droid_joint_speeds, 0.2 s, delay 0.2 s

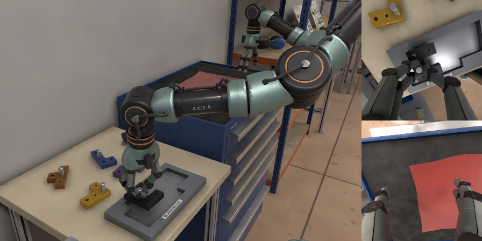R joints 27 0 88 0 -115 -90, 545 -236 1033, 0 0 -100, 0 100 0, 126, tips 0 -75 146, 12 74 147, -12 74 147. L joints 18 47 51 52 -78 38, 456 615 931, 10 -9 -99, -40 -92 5, 0, tips 0 7 145, 12 -12 148, -12 -2 145. Torso joints 885. Base. Camera 41 1081 1416, 50 -75 -43, -83 -56 2

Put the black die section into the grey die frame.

[0.00, 0.00, -0.01, 0.00, 0.00, 0.00, 0.00, 0.000, 0.000, 0.000, 0.000, 0.000, 0.000, 0.000, 0.000, 0.000, 0.01, 0.00, -0.01, 0.00, 0.00, -0.01, 1.00, 0.000, 0.000, 0.000, 0.000, 0.000, 0.000, 0.000, 0.000, 0.000, 0.000, 0.000, 0.000, 0.00]
